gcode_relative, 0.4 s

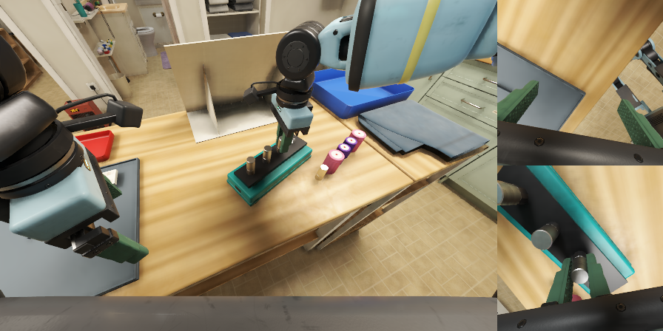R 532 -87 84, -1 0 -100, 97 22 -1, 19. L 308 184 146, 0 0 -100, -75 -66 0, 110. Base. Head 0 51. Camera 216 0 384, 63 0 -77, 0 -100 0

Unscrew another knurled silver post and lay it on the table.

T1 G91 G1 X0.5 Y0.2 Z0.8 A-0.2 B0.1 C23.2 S8.9
